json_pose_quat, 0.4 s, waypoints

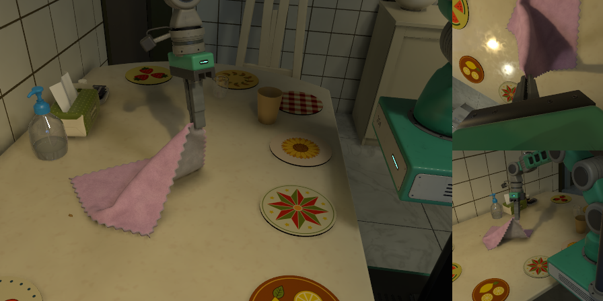R 584 58 934, -17 20 -97, 62 -74 -26, 4. Camera 454 792 1357, 7 -83 -55, -99 -12 5
{"arm": {"position": [0.584, 0.058, 0.934], "rotation": [0.122, -0.933, -0.336, 0.045], "gripper": 0.004}}

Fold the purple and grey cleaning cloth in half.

{"arm": {"position": [0.586, 0.029, 0.914], "rotation": [0.122, -0.935, -0.330, 0.044], "gripper": 0.000}}
